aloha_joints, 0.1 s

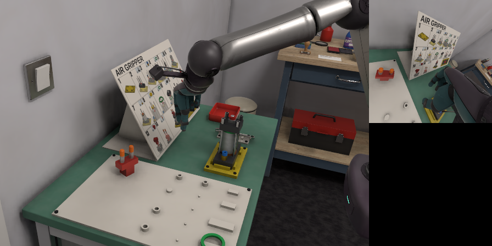R joints 0 33 31 81 -56 74 101, 605 89 165, 0 -1 -100, 55 -84 1, 20, tips 15 21 125, 15 69 126, 6 43 74, -10 40 66, -21 39 60. Torso joints 634. Base. Camera 344 881 588, 27 -85 -46, -94 -33 6
[0.008, 0.572, 0.546, 1.417, -0.982, 1.299, 1.768, 0.21, 0.015, 0.021, 0.125, 0.015, 0.069, 0.126, 0.006, 0.043, 0.074, -0.010, 0.040, 0.066, -0.021, 0.039, 0.060, 0.634, 0.000, 0.000, 0.000]

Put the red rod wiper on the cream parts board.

[0.038, 0.472, 0.518, 1.502, -0.886, 1.395, 1.902, 0.19, 0.015, 0.025, 0.124, 0.015, 0.067, 0.125, 0.006, 0.044, 0.074, -0.010, 0.040, 0.065, -0.021, 0.039, 0.059, 0.634, 0.000, 0.000, 0.000]
